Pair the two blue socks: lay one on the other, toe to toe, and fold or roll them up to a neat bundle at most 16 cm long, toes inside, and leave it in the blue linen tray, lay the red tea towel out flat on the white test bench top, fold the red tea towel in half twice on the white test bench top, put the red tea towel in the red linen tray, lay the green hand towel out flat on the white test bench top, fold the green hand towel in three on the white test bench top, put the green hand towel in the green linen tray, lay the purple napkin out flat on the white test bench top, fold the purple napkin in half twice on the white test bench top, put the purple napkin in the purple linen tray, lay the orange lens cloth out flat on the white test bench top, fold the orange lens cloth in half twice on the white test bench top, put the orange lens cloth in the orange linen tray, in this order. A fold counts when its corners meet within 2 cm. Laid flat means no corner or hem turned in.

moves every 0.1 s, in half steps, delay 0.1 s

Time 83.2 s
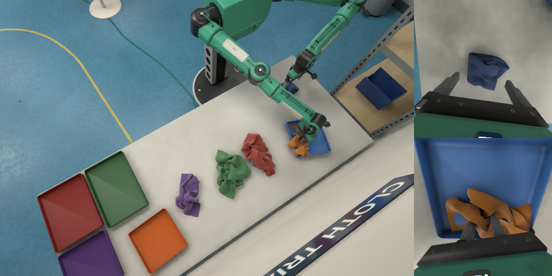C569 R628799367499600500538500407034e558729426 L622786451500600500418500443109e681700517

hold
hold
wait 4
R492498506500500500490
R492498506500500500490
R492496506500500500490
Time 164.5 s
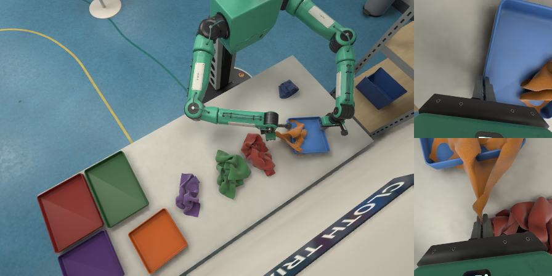C569 R581790366519598502510500400002e480745385 L663799381497600499400496492004e668721472

R472488498
R470488498 L530502510
R470488496 L532502510
R502496502500500500500 L500496504500500500500
hold
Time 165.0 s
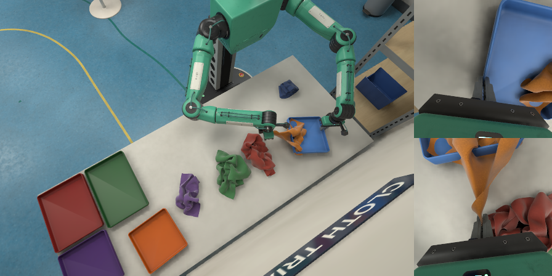C569 R578789366518598502509500400002e477744385 L663799380495600499400495493004e668721472

hold
hold
hold
hold
R496498502
hold
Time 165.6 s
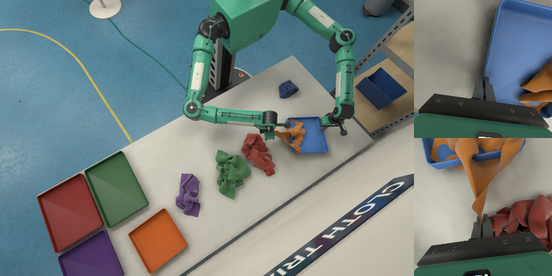C569 R579789366519598502510500400002e478744385 L662799380495600499400495493004e668721472

hold
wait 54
R494494500
R492492502
R488490504
R486490504 L510498504
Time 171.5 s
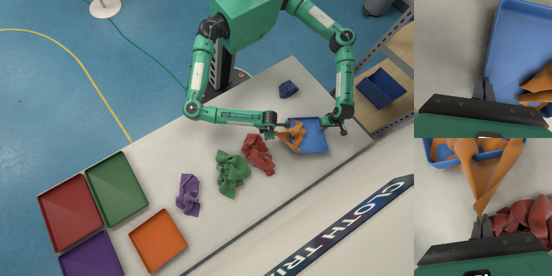C569 R579789367519598502510500400002e478744385 L662799380495600499400495493004e668721472

R486490504 L512500504500498496500
R486490502 L514500506
R484488502 L514500506500496494500
R482488502 L518500506
R480488502
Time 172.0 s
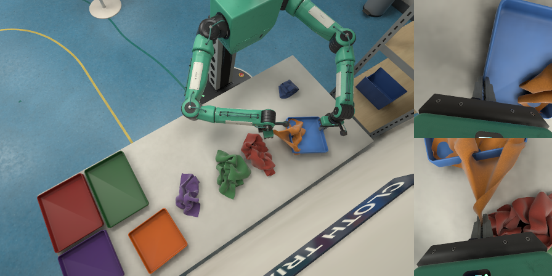C569 R577788367519598502510500400002e476744385 L661799380494600499400494494004e668721472

R480488502 L522500508
R478486502 L524502508502494490500
R478484502
R476484500 L528504508
R476486500 L532504510502494488500
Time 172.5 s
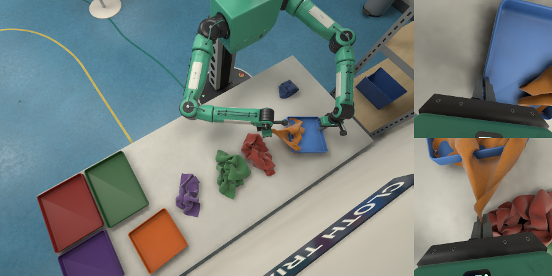C569 R575786369519598502510500400002e474743385 L660799380492600499400492494004e668722472

R476486500
R474484500
R472484498 L534504510502494486500
R472484498 L536506510
R472484498
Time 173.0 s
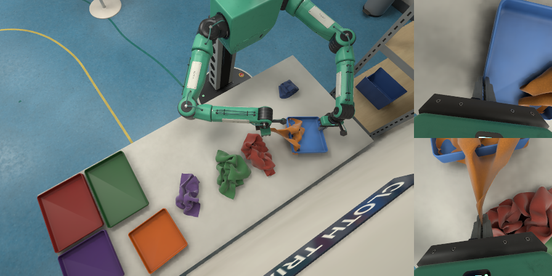C569 R573785370519598502510500401002e471742386 L660798380492600499401492493004e668722472

R472482498 L540508510502494484500
R474482500
R474480498
R472480498 L540508512502494484500
R502498502500500500500 L502496504500500500500
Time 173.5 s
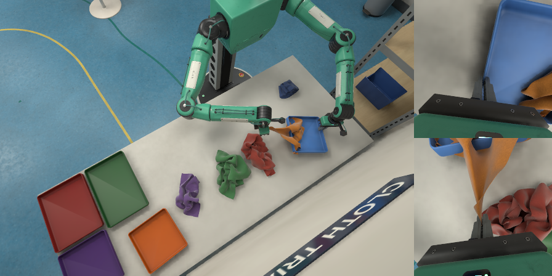C569 R571784370518598502510500401002e470742386 L660798380492600499401492494005e668721472

hold
hold
L510500504
hold
hold
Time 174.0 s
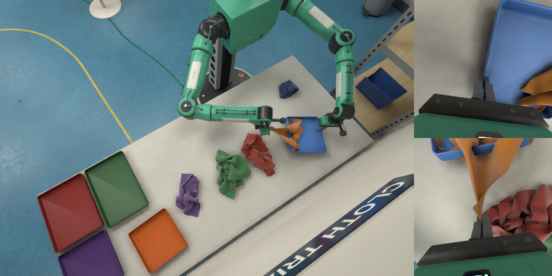C569 R572784370517598502510500401002e471742386 L658798380489599499401489495004e668722472

hold
hold
hold
hold
hold
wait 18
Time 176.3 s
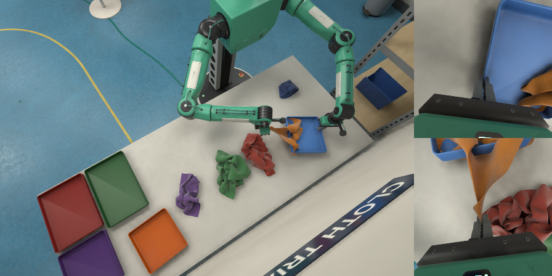C569 R572784370517598502510500401002e471742386 L658798380490599499401490495004e668722472

hold
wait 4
R500496500 L514502504
R506502500 L516502504500496492500
R514508498 L518502506500496490500
R518512498 L518502506500496490500
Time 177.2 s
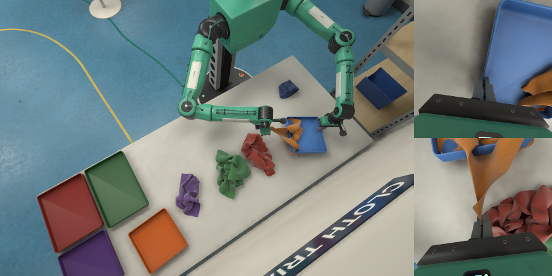C569 R574785370517598502510500401002e473743386 L659798380491600499401491494004e668722472

R522514498 L518502504500494492500
R524514500 L514502502500494494500
R522516498 L512500502500496494500
R520520498 L510500504500496494500
R518522496 L510498504498496494500
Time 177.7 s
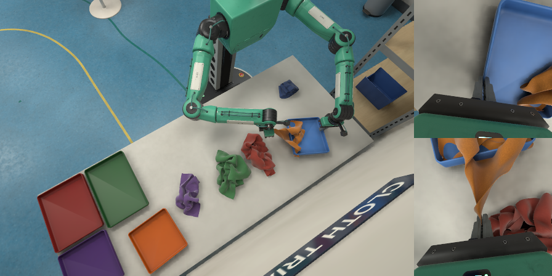C569 R580790369517598502510500401002e479746385 L662800380497600500401497490004e667722471

R518524496 L508500504498498496500
R518524496 L508500502500496496500
R516524496 L508502502
R512520496 L506502502500498496500
R508514498 L506500504500498494500
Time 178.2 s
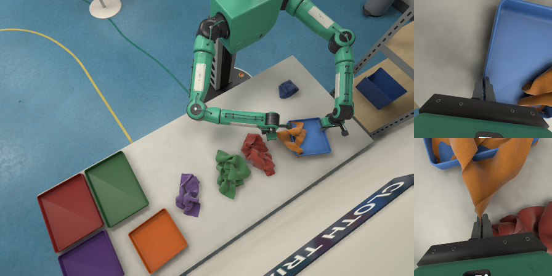C569 R584797367518598502510500400002e483749386 L664800380500600499401500488004e667722471

R504506500 L504500504
hold
hold
R500498502
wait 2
R502498502
hold
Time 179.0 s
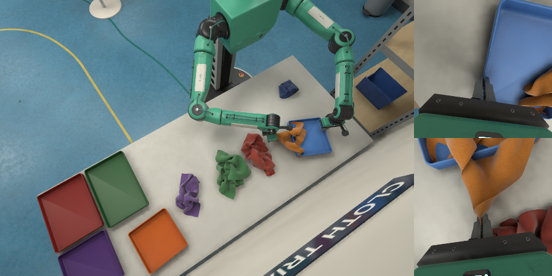C569 R585799367518598502510500401002e484749386 L665800380501600499401501487004e667722471

hold
R500498502
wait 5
R500498502500500500518
R500496502500500500533
R500494502
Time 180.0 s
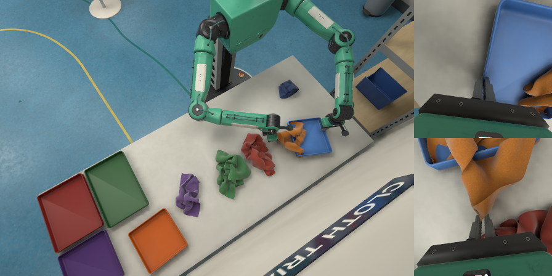C569 R585799367518598502510500401030e484749386 L665800380501600500401501487004e667722471

R500492502500500500520
R500492502
R500490502498500500510
R498480500
R498466500500500500520
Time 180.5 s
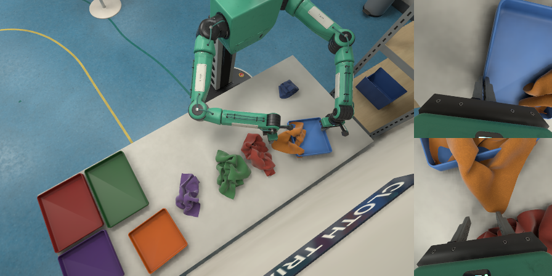C569 R585797367518598502510500401060e484749386 L665800380501600500401501487004e667722471

R502448500
R508436498500500502508
R526440496498500508500e546466486
R544452494498502514508
R558458492498502518500
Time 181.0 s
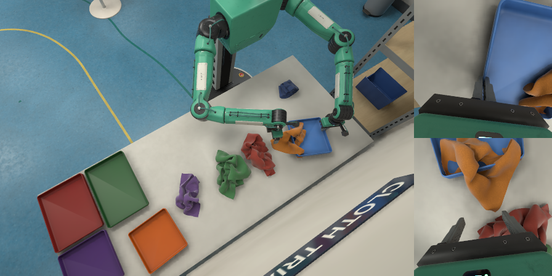C569 R588784366514599501510500400096e488743383 L665800380501600500401501487004e667722471

R558462490498502518504
R546468494498500514500
R532476496498500510500
R516486498
hold
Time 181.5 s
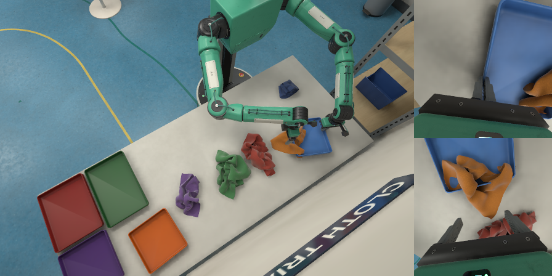C569 R601776363501600500509500400100e509735382 L665800380501600500401501487004e667722471

hold
hold
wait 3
R500498502500500502500
hold
hold
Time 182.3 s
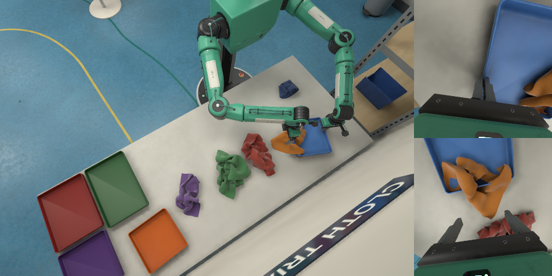C569 R601776363500600500509500400100e510735382 L665800380501600500401501487004e667722471

hold
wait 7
R496500508500506496500
R492502514498514494500
R490504520498520492500
R488504524498524490500
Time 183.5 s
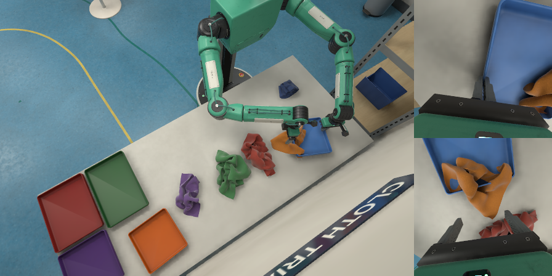C569 R600776365502600499504499400100e508736382 L665800380501600500401501487004e667722471

R488504528498528490500
R488506528498528488500
R488506528498528488500
R486508528498528490500
R488506528496528490500e474514502
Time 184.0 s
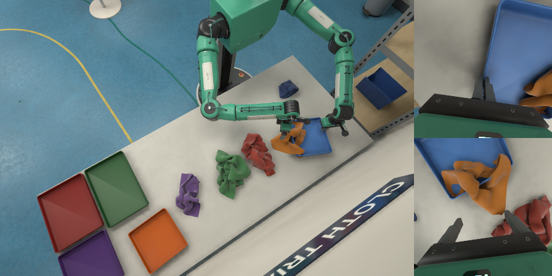C569 R597778372513599495476498403100e498742383 L665800380501600500401501487004e667722471

R488506528498528488500e474512502
R490506526498528488500
R488508526498528488500
R492514526496526488500
R496518524494524488500
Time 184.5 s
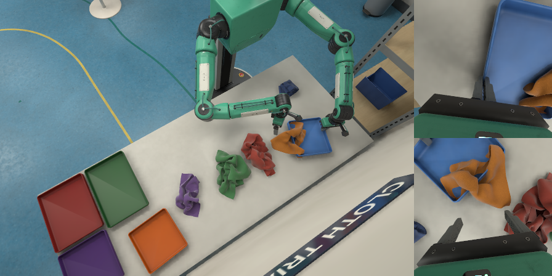C569 R594781379521597488452500412100e491747384 L665800380501600500401501487004e667722471

R502530520490522484500
R506540516486518482500
R508546514486516480500
R510544514486516480500
R508536512488514484500
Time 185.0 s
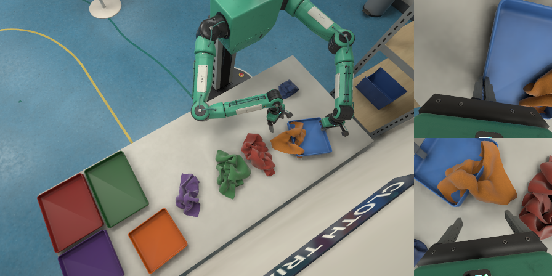C569 R595791383533591473436500423100e486756388 L665800380501600500401501487004e667722471

R506526508490510488500
hold
R500502504
hold
hold
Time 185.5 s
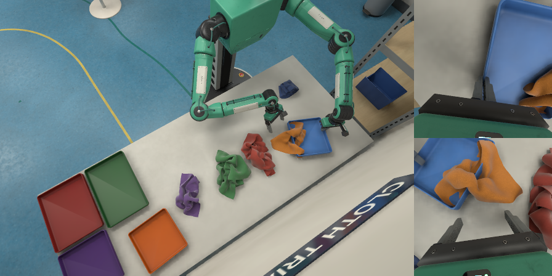C569 R596795384537587466432500427100e485759390 L665800380501600500401501487004e667722471

L500494502498500504500
L500490504496500512500
L498484504496500522500e506506506
L496480504494500532500
L494478504494500534500
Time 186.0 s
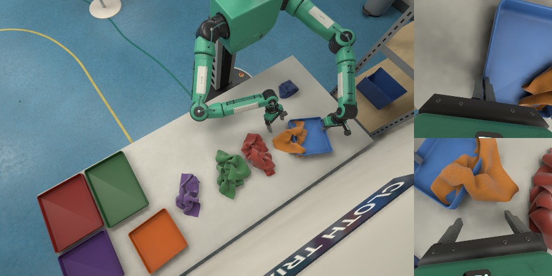C569 R596795384537587466432500427100e485759390 L665798380487599498402487487004e669723473

L496480506494500534500
L494480506494500534500
L494480504494498534500
L494480506496500534500
L494480506496500534500
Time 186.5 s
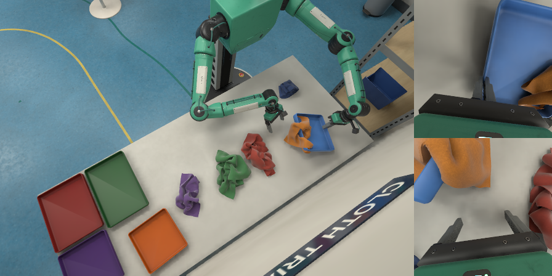C569 R596795384537587466432500427100e484759390 L664794381461592494409460488004e671727475

L492480504494500534500
L494480506494500534500
L496482506496500528500
L496488506498500520500
L494492504498500512500
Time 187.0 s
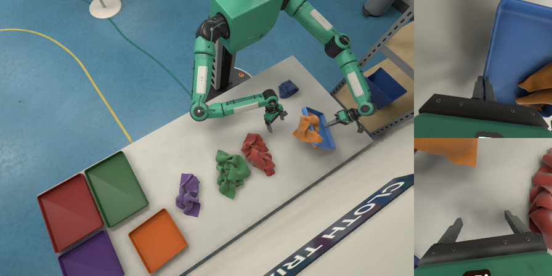C569 R596795384537587466432500427100e485759390 L663790382436577492424436491004e668733474

hold
L498494504
hold
hold
hold
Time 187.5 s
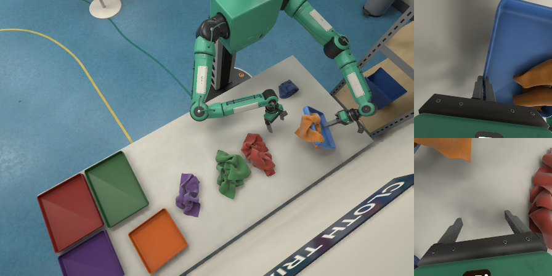C569 R596795384537587466432500427100e485759390 L663790382435576491425435491004e668733474

hold
L496494504
hold
hold
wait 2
R500494502494500494500
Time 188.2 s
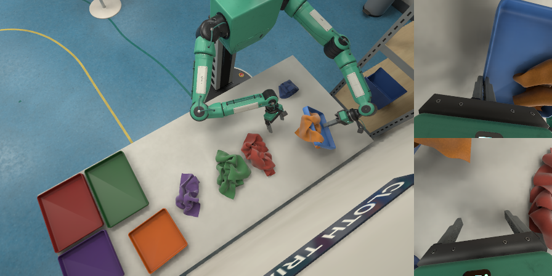C569 R596795384537587466432500427100e485759390 L662790382435576491425435491004e668733474

R502488502490500490505
R502482502486500484500
R506478504480500480500
R506478504478500478500
R506476504480500476500
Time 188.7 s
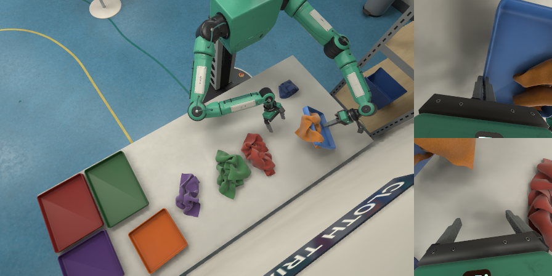C569 R597792384546578458432500427105e481761391 L662790382435576491425435491004e668733474

R504476504480500476500e480510510
R504476506478500478500
R504476506478500478500
R506478506478500478505
R506476504478500478500
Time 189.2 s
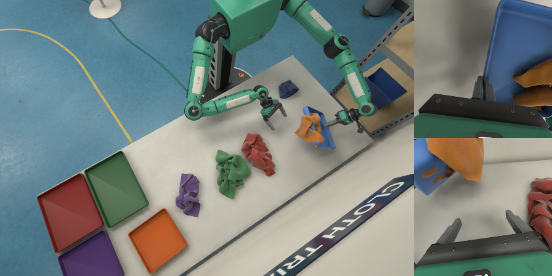C569 R598787385560558444432500427105e476765395 L662790382435576491425435491004e668734474

R506476504480500478500
R504478504480500476500
R504478504478500476500
R504478504478500478500e492520518
R506476504480500478500e496518516
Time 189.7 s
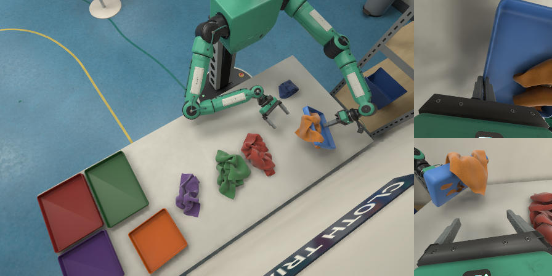C569 R600781386569532436432501427110e472772400 L662790382435576491425435491004e668734474

R504480504482500482500
R502486504488500486500
R500492502494500492500
hold
hold
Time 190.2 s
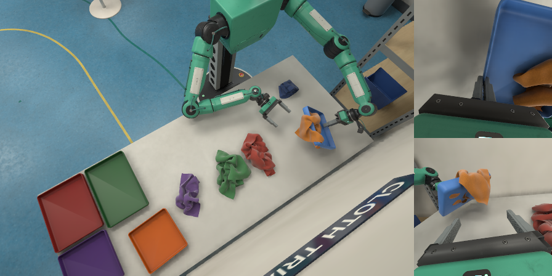C569 R601777386573514433432501427110e470775404 L662790382435576491425435491004e668733474

hold
R492490502504500504500
R484480502508500510494
R474470502514500516500
R468464502520500522491
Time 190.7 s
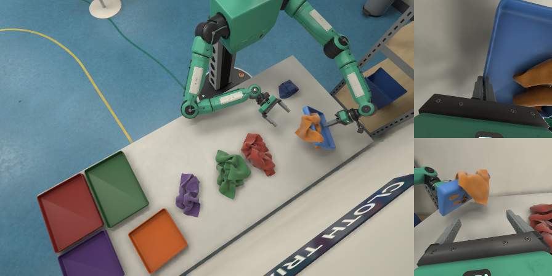C569 R598774386572522434432501427104e469771401 L662790382435576491425435491004e668733474

R464460504522500524500
R466460506522500524496
R466462504522500524500e498440468
R468462502522500524496e500440468
R468464500522500522500e502444472
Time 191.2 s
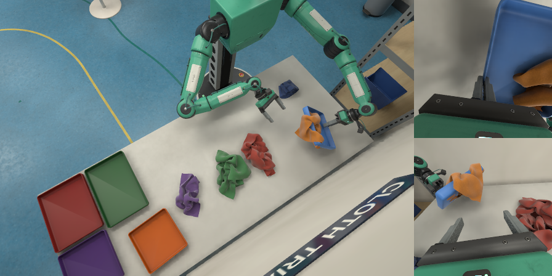C569 R589764386564550441432500427091e467756392 L662790382435576491425435491004e668733474

R472468498522500524496e506450476
R480470492520500524500
R486474484520498524496
R492480478520496524500
R498482472520496524496
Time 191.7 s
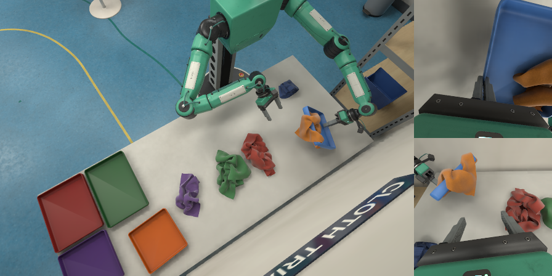C569 R584757383551572454433500426083e470744387 L662790382435576491425435491004e668733474

R504486472520496524500
R506486472520496524496
R504486470520496524500
R504486470520496524497
R504486468520496524500
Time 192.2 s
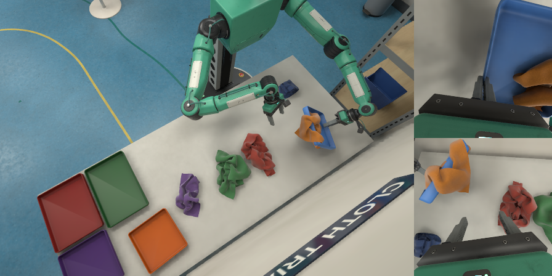C569 R585754374534589471436499423072e479737383 L662790381435576491425435491004e668733474

R506486470520496522500
R504488476516496518500
R502492484510498514500
R500494492506500508500
R500496498502500502503
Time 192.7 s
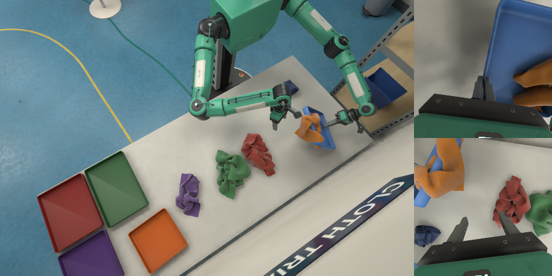C569 R586752368521596484438500421072e487733381 L662790381435576491425435491004e668733474

hold
R498498502498500500495
hold
hold
R508502500500504500500 L496496508500500496500
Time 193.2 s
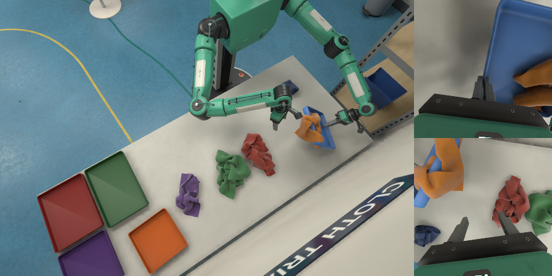C569 R586752368521596484438500421070e488732381 L662790382435576491425435491004e668733474

R520508496502508500500 L494500510500500488500
R532514490502510500500 L494502512500500480500e520482514
R540516486500514502500 L492504514502500474500
R542518484500516502500 L492504516502500470500
R542518484502516502500 L492506516502502470500
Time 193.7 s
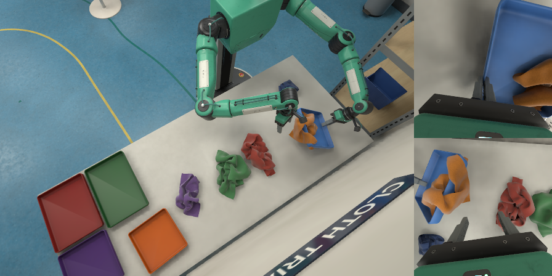C569 R593755365518597483431500427070e494733381 L661792384451587493414451489004e673729478

R542518484502514500500 L492506514502502472500
R544520484500514500500 L492504514502500472500
R544520484500516500500 L492504514502500472500
R544520484500516502500e552496506 L490506514504500472500
R542518482500516502500 L490506514504500472500e490474484
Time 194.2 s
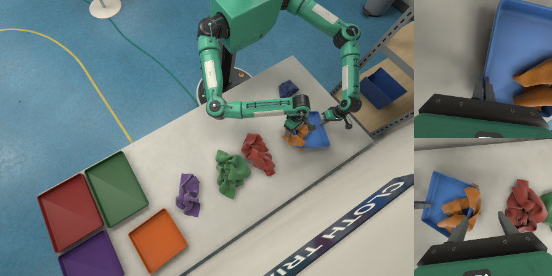C569 R605761360515597483422501438070e507734382 L660795387479598496403478488004e676723481

R540518482502514500500 L490506514502500472500
R534514488502512500500 L492502512502502478500
R524510494500510500500 L494502508502502486500
R512502498 L496498504500500494500
L496496504
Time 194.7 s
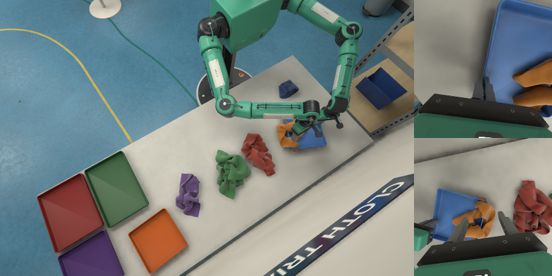C569 R614766356511598483415501447070e519733384 L658797389501600500401501488004e674717478

hold
L498494502498500500500
hold
hold
hold
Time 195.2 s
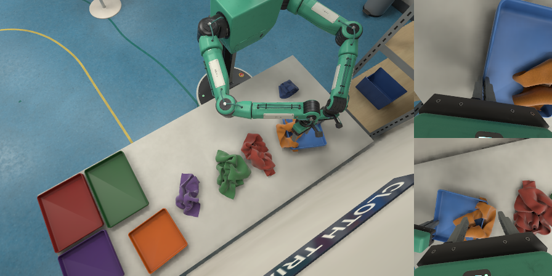C569 R614766356512598482415501447070e519733384 L658797389502600499401502488004e674716478

hold
L498498500
R498496502
hold
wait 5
R502508502502506500496
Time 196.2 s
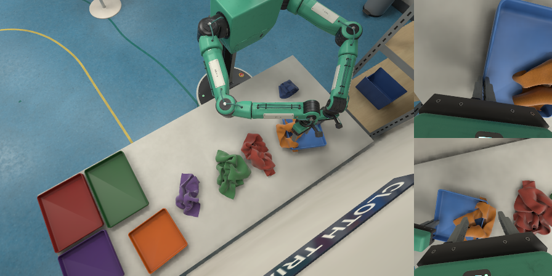C569 R614765356512598482415501447070e519733384 L658797389502600499401502488004e674716478

R506518504502514500488
R512530508504522498500
R516536510506526498493
R516540508508530498500
R516542506506532498493
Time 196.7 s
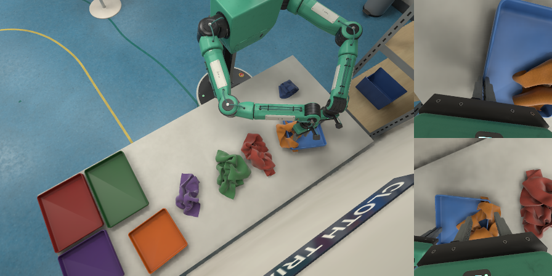C569 R617773357509598485407503463051e522736385 L658797389502600499401502488004e674716478

R516544506506530498500
R516544508506528498500
R512544506504520498500
R506548506502512498500
R502550504
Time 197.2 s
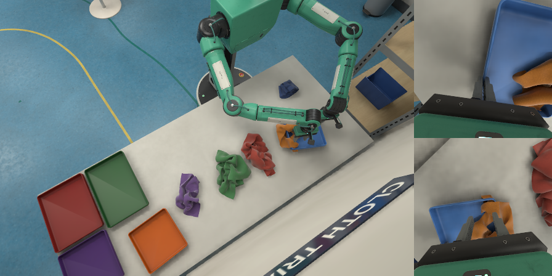C569 R621785358508599488401506486044e528743389 L658797389502600499401502488004e674716478

R500550502500502500503
R500540502
R500528504500500498495e504508502
R498516502e502504500
hold
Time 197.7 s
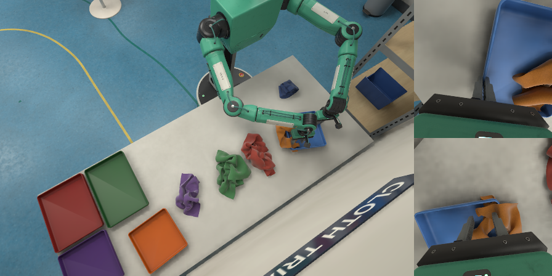C569 R622796358508599488401507488042e528748391 L658798389503600500401503488004e674717478

hold
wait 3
R498498502500500500460
R498498502500500500460
R498498502500500500464
L498496502498500504500
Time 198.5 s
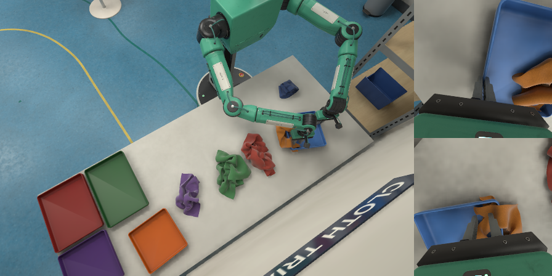C569 R622796358508599488401507488004e528748391 L658797389502600500401502488004e674717478

hold
hold
hold
hold
hold
R498496502
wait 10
R500492502500500500514
R500488502500500500527 L498498502
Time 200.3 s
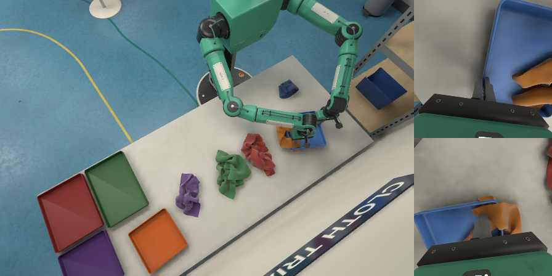C569 R622796358508599488401507488000e528748391 L658797389502600499401502488004e674717478

R500482500 L498500500
R500482500500500500523 L498502500
R502490502 L496502502
R502504502 L498502502
R502512502 L498502502
